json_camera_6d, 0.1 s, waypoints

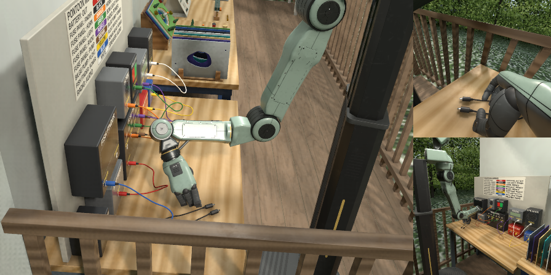R -31 208 1372, 33 75 58, 19 55 -82, 11, tips 22 35 128, 24 78 130, 8 52 90, -13 48 79. Base. Camera 964, 6 -84 -54
{"arm": {"position": [-0.031, 0.208, 1.372], "rotation": [0.923, -0.384, -0.037, 0.194, 0.545, -0.816], "gripper": 0.011, "thumb": [0.022, 0.035, 0.128], "index": [0.024, 0.078, 0.130], "middle": [0.008, 0.052, 0.090], "ring": [-0.013, 0.048, 0.079]}, "base": [0.000, 0.000, 0.000]}

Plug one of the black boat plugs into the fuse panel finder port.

{"arm": {"position": [-0.030, 0.209, 1.372], "rotation": [0.919, -0.394, -0.023, 0.213, 0.545, -0.811], "gripper": 0.011, "thumb": [0.022, 0.035, 0.128], "index": [0.024, 0.078, 0.130], "middle": [0.007, 0.053, 0.089], "ring": [-0.013, 0.048, 0.079]}, "base": [0.000, 0.000, 0.000]}
